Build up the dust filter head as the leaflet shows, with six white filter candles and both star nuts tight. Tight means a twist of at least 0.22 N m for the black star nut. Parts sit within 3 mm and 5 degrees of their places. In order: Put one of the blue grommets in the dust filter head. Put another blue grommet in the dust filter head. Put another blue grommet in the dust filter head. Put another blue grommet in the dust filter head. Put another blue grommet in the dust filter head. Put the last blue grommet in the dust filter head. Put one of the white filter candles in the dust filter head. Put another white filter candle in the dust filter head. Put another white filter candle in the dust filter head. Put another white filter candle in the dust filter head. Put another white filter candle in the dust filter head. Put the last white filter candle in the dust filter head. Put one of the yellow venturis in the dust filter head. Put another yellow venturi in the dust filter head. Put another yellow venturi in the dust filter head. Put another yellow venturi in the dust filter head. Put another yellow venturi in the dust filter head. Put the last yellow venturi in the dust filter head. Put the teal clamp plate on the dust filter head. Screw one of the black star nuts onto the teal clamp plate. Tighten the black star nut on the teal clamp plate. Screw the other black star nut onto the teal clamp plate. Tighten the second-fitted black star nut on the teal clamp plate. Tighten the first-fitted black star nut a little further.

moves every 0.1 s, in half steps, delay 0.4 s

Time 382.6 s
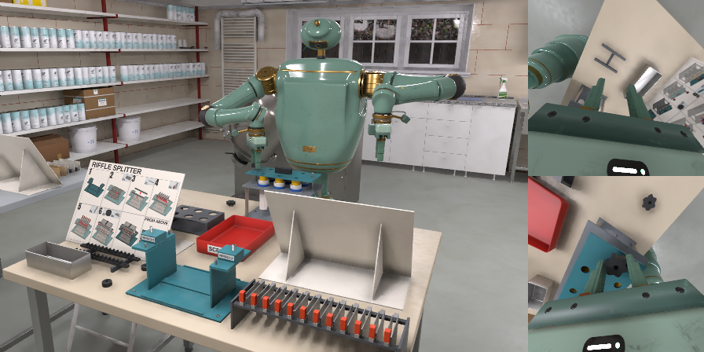C516 R492620693500600500466500594036e440576743 L603598640500600500489500401040e670535665

R500500503501578498500
R500500503501578498500
R500500503500558500500
R500500503500526500500
hold
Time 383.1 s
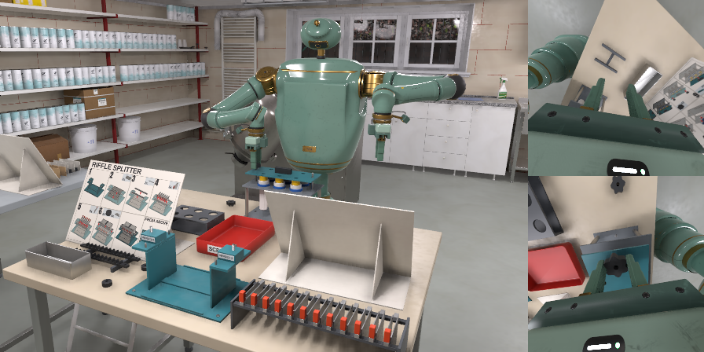C516 R492620693500600500545500589036e441578744 L603598640500600500489500401040e670535665

hold
R502500501500500500519
hold
hold
R500498500
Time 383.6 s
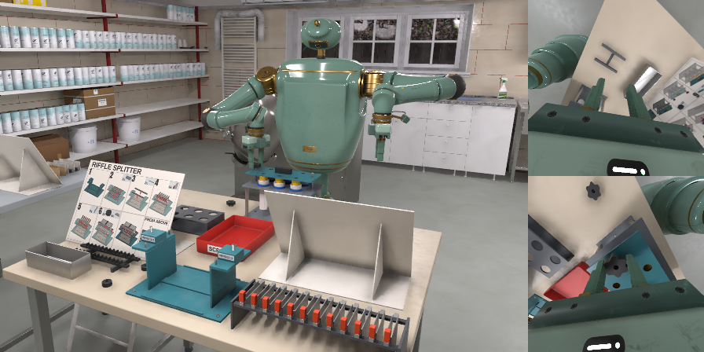C516 R492620693500600500578500563036e441578744 L603598640500600500489500401040e670535665

hold
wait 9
R499500502500486500500
R500500500500462500500
R500498500500446500500
R500498500500440500500
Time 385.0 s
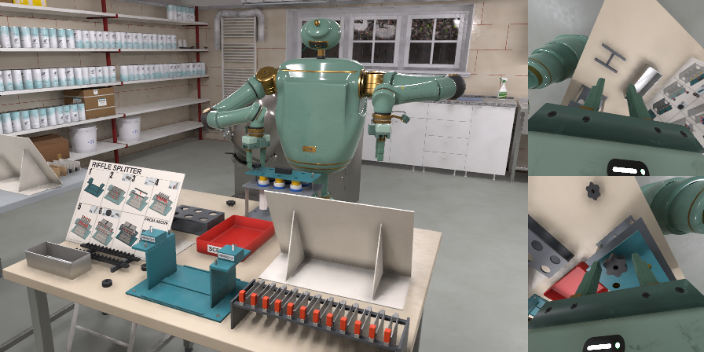C516 R492620693500600500578500563055e441578744 L603598641500600500489500401040e670535665

R500500500500440500500
R500500500500440500500
R500498500500440500500
R502498501500440500500
R502500501498442499500
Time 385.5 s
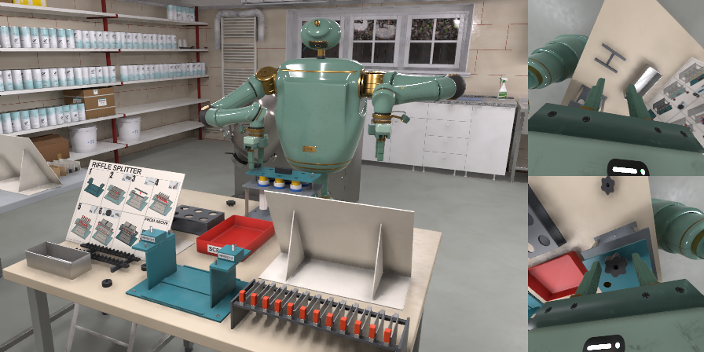C516 R492620693500600500550500587055e440575743 L603598641500600500489500401040e670535665

R500500500498440499500
R500498500500440500500
R500498500500440500500
R500500500500440500500
R502500501500442500500
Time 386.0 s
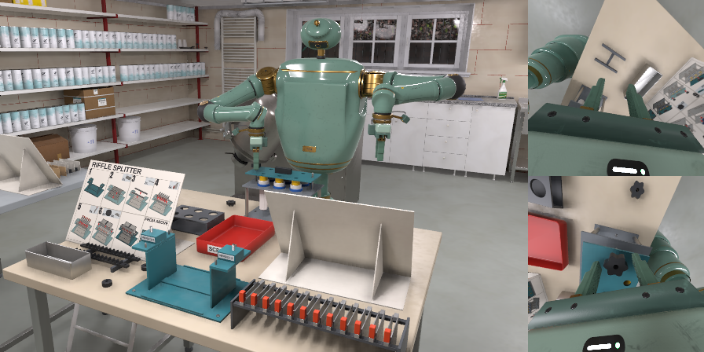C516 R492620693500600499494501600055e438569741 L603598640500600500489500401040e670535665

R502498501500442500500
R500498500500440500500
R499500502500440500500
R499500502498442499500
R500498500498442499500
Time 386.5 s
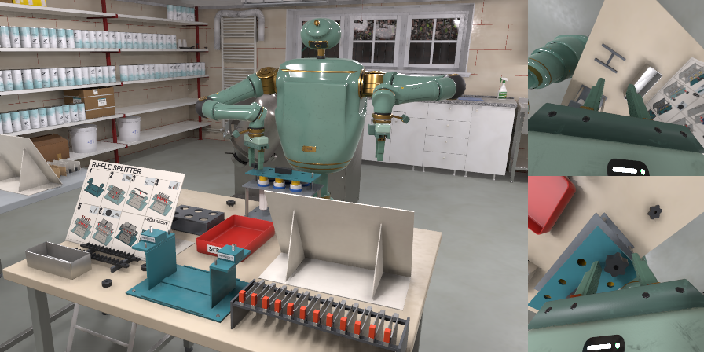C516 R492620693501600500440501580055e436565739 L603598641500600500489500401040e670535665

R500498500500440500500
R500498500500440500500
R500500500500440500500
R502500501500442500500
R500498500499440502500
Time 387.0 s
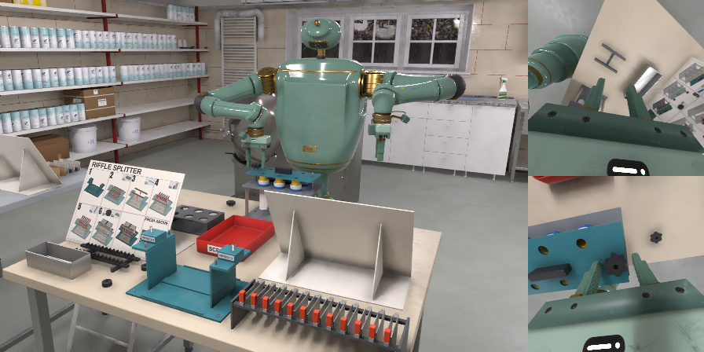C516 R492620693501600499406501533055e435560738 L603598641500600500489500401040e670535665

R499498502500440500500
R502500501500442500500
R502500501500442500500
R500498500500454500500
R500498500500478500500
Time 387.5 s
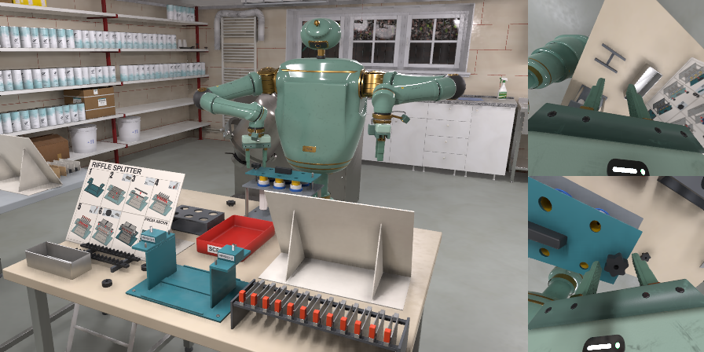C516 R492620693500600500403500476055e435555736 L603598641500600500489500401040e670535665

R500500500
R499500502
hold
hold
hold
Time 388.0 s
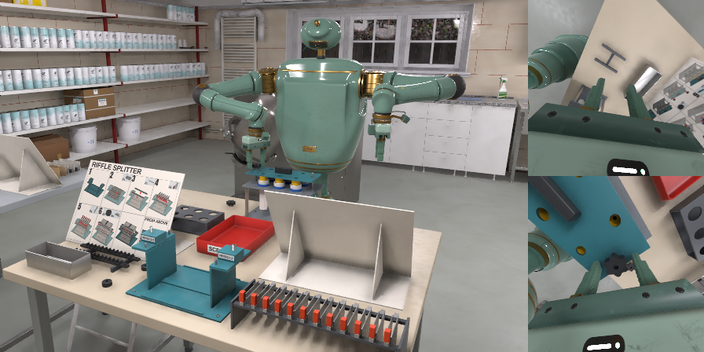C516 R492620693500600500423500437055e435552735 L603598641500600500489500401040e670535665

hold
R502500501500500500497
hold
R500500500500500500497
R500498500500500500497
R500498500500500500497
R499500502500500500497
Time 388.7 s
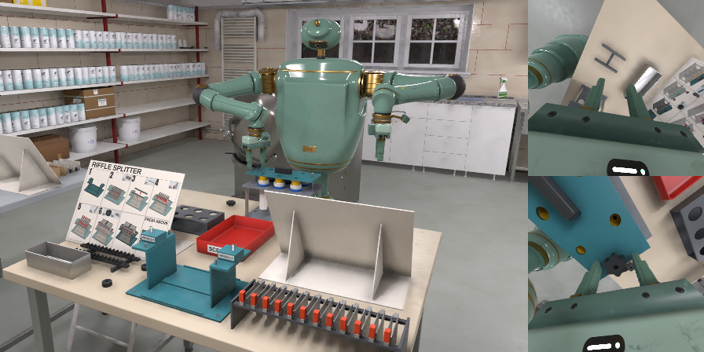C516 R492620693500600500423500437054e434552735 L603598641500600500489500401040e670535665

R499500502500500500497
R502500501500500500497
R502498501500500500497
R500498500500500500497
R500500500498500499497
